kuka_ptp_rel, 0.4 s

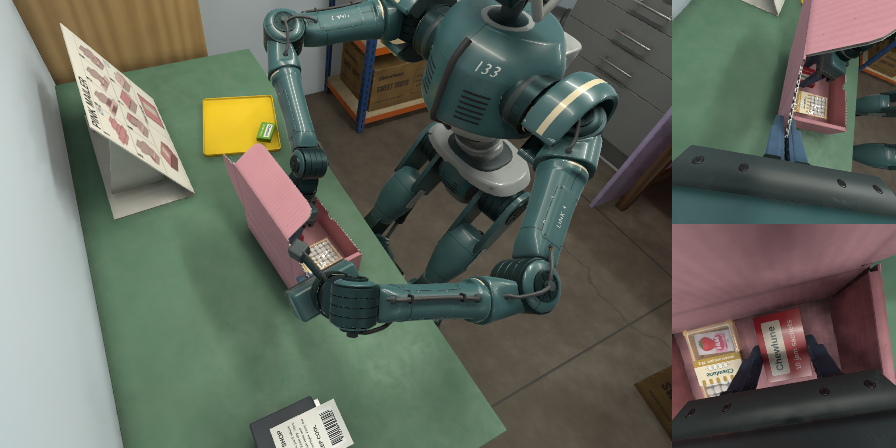R joints 89 17 -114 92 -111 63 -96, 502 -42 20, 31 0 -95, 1 -100 0, 57. L joints 65 34 -47 67 99 -91 -62, 566 162 166, -5 -67 -74, -100 0 7, 3. Torso joints 377. Base. Camera 767 487 823, -38 -49 -79, -84 54 7

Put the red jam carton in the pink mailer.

R: PTP_REL {A1 -0.04, A2 -0.02, A3 -0.01, A4 -0.08, A5 -0.01, A6 -0.04, A7 -0.03}
R: GRIP(70.1)
L: GRIP(3.8)
